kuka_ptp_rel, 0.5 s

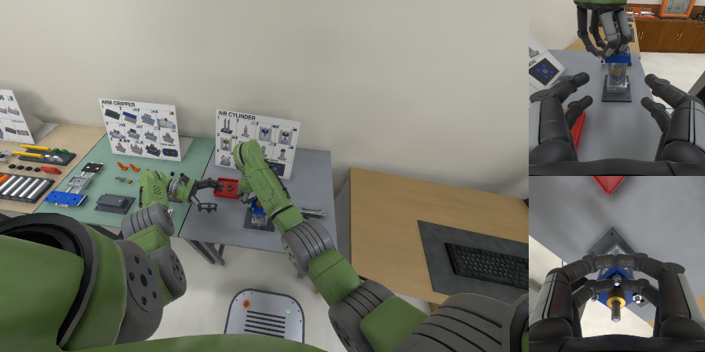R joints -37 16 46 38 136 125 -145, 494 118 149, 0 0 -100, 75 -66 0, 0, tips 18 -7 130, 18 5 130, -18 12 131, -18 -12 131. L joints 39 18 37 14 134 -165 41, 461 259 160, 0 -97 -26, -100 0 0, 72, tips 18 44 147, 18 -44 147, -18 -43 147, -18 44 146. Torso joints 826. Base. Camera 106 13 843, 58 8 -81, 14 -99 0

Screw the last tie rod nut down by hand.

R: PTP_REL {A1 1.44, A2 0.27, A3 -4.06, A4 5.78, A5 -1.70, A6 2.83, A7 36.99}
R: SET_thumb({thumb_x 0.0, thumb_y 2.1, thumb_z -1.9})
R: SET_index({index_x 0.0, index_y -4.1, index_z -3.0})
R: SET_middle({middle_x 0.0, middle_y -3.0, middle_z -2.2})
R: SET_ring({ring_x 0.0, ring_y 5.1, ring_z -3.2})
L: PTP_REL {A1 -0.02, A2 0.02, A3 -0.06, A4 0.06, A5 -0.03, A6 0.05, A7 -0.01}
L: GRIP(71.9)
